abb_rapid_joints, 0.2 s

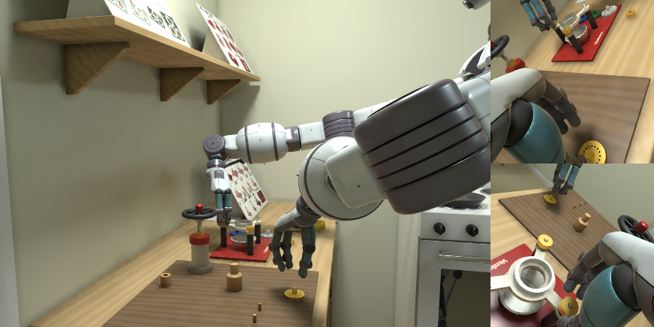R joints 89 16 -74 35 108 -89 -101, 845 -120 115, 0 0 -100, -44 90 0, 33, tips 22 32 153, 33 84 155, 9 85 154. L joints 80 62 -94 129 34 -51 51, 528 152 86, 0 1 -100, -85 53 0, 40, tips 21 -28 153, 34 -88 154, 9 -88 154. Torso joints 524. Base. Camera 282 1089 457, 37 -92 -12, -93 -37 -1
T_ROB_R: MoveAbsJ [89.1,16.5,-74.0,35.1,108.3,-89.3,-101.2], vmax, fine, tool0;
T_ROB_R: g_MoveTo 32.5;
T_ROB_R: Set_thumb [21.8,31.5,153.0];
T_ROB_R: Set_index [33.4,84.0,154.6];
T_ROB_R: Set_middle [8.6,84.9,153.9];
T_ROB_L: MoveAbsJ [80.3,62.5,-93.8,129.1,34.1,-50.8,51.1], vmax, fine, tool0;
T_ROB_L: g_MoveTo 39.7;
T_ROB_L: Set_thumb [21.3,-27.9,153.2];
T_ROB_L: Set_index [33.6,-87.7,154.4];
T_ROB_L: Set_middle [9.2,-88.3,154.2];
Set_torso [523.8];
Set_base [0.0,0.0,0.0];

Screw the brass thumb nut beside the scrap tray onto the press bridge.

T_ROB_R: MoveAbsJ [89.1,16.4,-74.0,35.0,108.3,-89.3,-101.2], vmax, fine, tool0;
T_ROB_R: g_MoveTo 28.1;
T_ROB_R: Set_thumb [21.8,34.5,153.0];
T_ROB_R: Set_index [33.4,80.5,154.6];
T_ROB_R: Set_middle [8.6,82.4,153.9];
T_ROB_L: Set_thumb [21.4,-28.3,153.3];
T_ROB_L: Set_index [33.6,-86.9,154.3];
Set_base [-0.2,0.1,0.0];
